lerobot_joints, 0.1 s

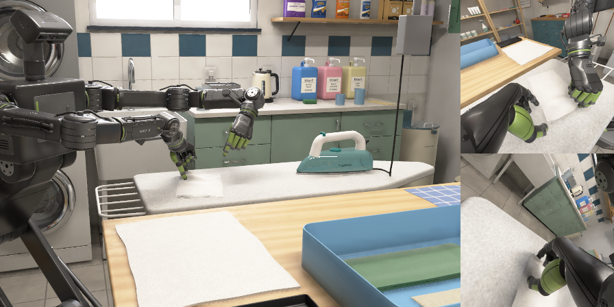R joints 84 -8 -92 69 100 -49 -50, 429 243 14, 26 13 -96, -43 90 0, 22, tips 14 21 124, 15 72 125, 7 44 74, -10 40 66, -22 39 59. L joints 87 41 -77 34 123 -101 -56, 538 334 89, -40 -19 -90, -44 90 1, 26, tips 15 -19 124, 15 -75 125, 6 -44 75, -10 -40 66, -22 -39 60. Torso joints 376. Camera 1248 -1046 462, -44 87 -24, 89 45 1
{"right_j1.pos": 84.3, "right_j2.pos": -8.2, "right_j3.pos": -91.7, "right_j4.pos": 68.9, "right_j5.pos": 99.6, "right_j6.pos": -48.8, "right_j7.pos": -49.9, "right_grip.pos": 23, "right_thumb_x.pos": 14.5, "right_thumb_y.pos": 20.7, "right_thumb_z.pos": 123.6, "right_index_x.pos": 14.9, "right_index_y.pos": 72.5, "right_index_z.pos": 125.3, "right_middle_x.pos": 6.6, "right_middle_y.pos": 43.5, "right_middle_z.pos": 74.2, "right_ring_x.pos": -9.7, "right_ring_y.pos": 40.0, "right_ring_z.pos": 65.8, "right_little_x.pos": -21.6, "right_little_y.pos": 39.1, "right_little_z.pos": 59.0, "left_j1.pos": 86.6, "left_j2.pos": 40.9, "left_j3.pos": -76.5, "left_j4.pos": 34.5, "left_j5.pos": 122.8, "left_j6.pos": -101.2, "left_j7.pos": -55.8, "left_grip.pos": 27, "left_thumb_x.pos": 15.0, "left_thumb_y.pos": -18.7, "left_thumb_z.pos": 123.9, "left_index_x.pos": 15.4, "left_index_y.pos": -75.0, "left_index_z.pos": 125.2, "left_middle_x.pos": 5.8, "left_middle_y.pos": -43.5, "left_middle_z.pos": 74.6, "left_ring_x.pos": -9.7, "left_ring_y.pos": -40.1, "left_ring_z.pos": 66.3, "left_little_x.pos": -21.5, "left_little_y.pos": -39.0, "left_little_z.pos": 59.7, "t1.pos": 375.6}

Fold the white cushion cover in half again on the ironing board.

{"right_j1.pos": 83.9, "right_j2.pos": -7.5, "right_j3.pos": -91.5, "right_j4.pos": 69.1, "right_j5.pos": 99.8, "right_j6.pos": -48.9, "right_j7.pos": -50.6, "right_grip.pos": 19, "right_thumb_x.pos": 15.0, "right_thumb_y.pos": 22.6, "right_thumb_z.pos": 124.2, "right_index_x.pos": 14.9, "right_index_y.pos": 68.2, "right_index_z.pos": 125.2, "right_middle_x.pos": 6.6, "right_middle_y.pos": 43.6, "right_middle_z.pos": 74.3, "right_ring_x.pos": -9.7, "right_ring_y.pos": 40.0, "right_ring_z.pos": 65.8, "right_little_x.pos": -21.4, "right_little_y.pos": 39.1, "right_little_z.pos": 59.0, "left_j1.pos": 86.6, "left_j2.pos": 40.9, "left_j3.pos": -76.5, "left_j4.pos": 34.5, "left_j5.pos": 122.8, "left_j6.pos": -101.2, "left_j7.pos": -55.8, "left_grip.pos": 26, "left_thumb_x.pos": 15.2, "left_thumb_y.pos": -18.5, "left_thumb_z.pos": 124.0, "left_index_x.pos": 15.2, "left_index_y.pos": -74.6, "left_index_z.pos": 125.2, "left_middle_x.pos": 5.7, "left_middle_y.pos": -43.6, "left_middle_z.pos": 74.7, "left_ring_x.pos": -9.8, "left_ring_y.pos": -40.1, "left_ring_z.pos": 66.4, "left_little_x.pos": -21.1, "left_little_y.pos": -39.2, "left_little_z.pos": 59.3, "t1.pos": 375.5}
